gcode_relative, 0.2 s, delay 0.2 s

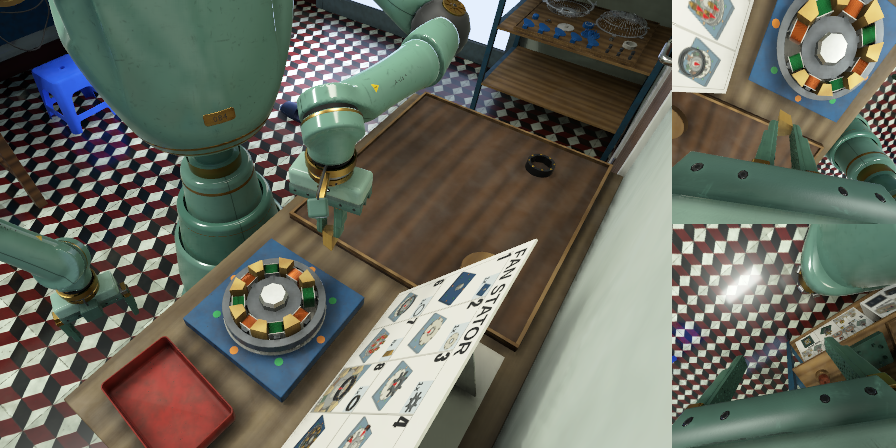R 221 -342 634, 0 0 -100, -5 100 0, 108. L 450 70 948, -2 1 -100, -79 -61 1, 18. Base. Camera 863 -155 1491, -57 33 -75, 48 88 1

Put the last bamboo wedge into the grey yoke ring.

T1 G91 G1 X-0.1 Y0.1 Z-0.6
T2 G91 G1 X22.0 Y-20.5 Z-1.4 A0.3 B0.2 C2.6 S9.5
